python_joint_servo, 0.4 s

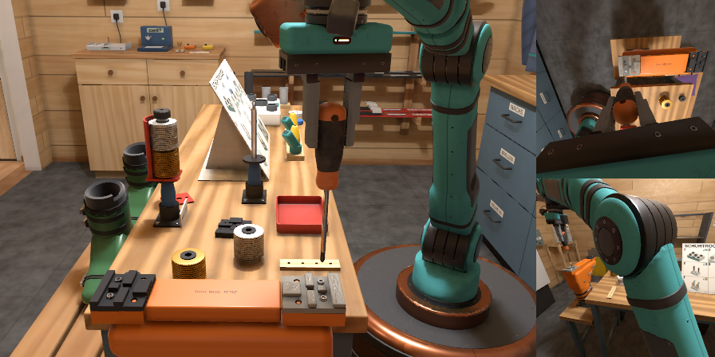R joints 13 21 54 0 105 136, 822 -178 1134, 0 0 -100, 51 -86 0, 31. Camera 1338 -55 1292, -87 -33 -37, -36 93 1
arm.servo_j([0.231, 0.372, 0.938, 0.003, 1.825, 2.377])
arm.gripper.move(0.031)

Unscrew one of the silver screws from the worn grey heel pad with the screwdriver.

arm.servo_j([0.226, 0.372, 0.968, 0.006, 1.786, 2.382])
arm.gripper.move(0.022)
